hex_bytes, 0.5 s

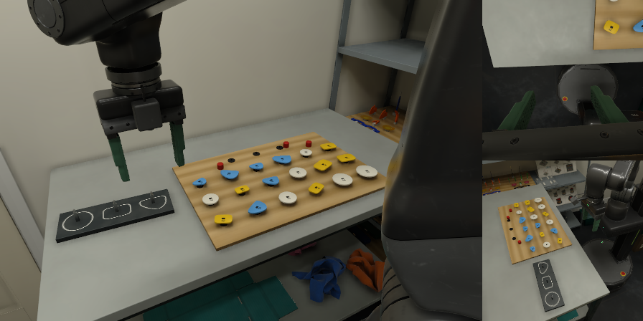R -142 251 404, 0 100 -1, 88 0 48, 75. Base. Camera 519, -1 52 85, 100 2 0

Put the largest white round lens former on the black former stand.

884D9F9967F7817547517800800800
